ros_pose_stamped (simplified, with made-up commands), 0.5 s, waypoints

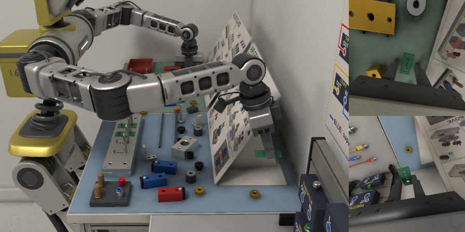R 616 -346 159, 29 -2 -96, 5 100 0, 27. L 421 427 12, 0 0 -100, 100 -7 0, 41. Base. Camera 443 -1171 676, -5 89 -46, 100 4 -3
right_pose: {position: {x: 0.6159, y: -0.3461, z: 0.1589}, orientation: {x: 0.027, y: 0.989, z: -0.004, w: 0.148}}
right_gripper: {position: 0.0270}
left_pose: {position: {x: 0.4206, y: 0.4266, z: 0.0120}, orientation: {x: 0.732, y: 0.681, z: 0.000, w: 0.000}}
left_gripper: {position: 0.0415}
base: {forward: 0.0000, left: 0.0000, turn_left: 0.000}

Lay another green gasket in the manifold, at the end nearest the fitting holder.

right_pose: {position: {x: 0.6155, y: -0.3457, z: 0.1598}, orientation: {x: 0.027, y: 0.989, z: -0.004, w: 0.146}}
right_gripper: {position: 0.0139}
left_pose: {position: {x: 0.4207, y: 0.4266, z: 0.0120}, orientation: {x: 0.732, y: 0.681, z: 0.000, w: 0.000}}
left_gripper: {position: 0.0144}
base: {forward: -0.0002, left: 0.0000, turn_left: 0.000}
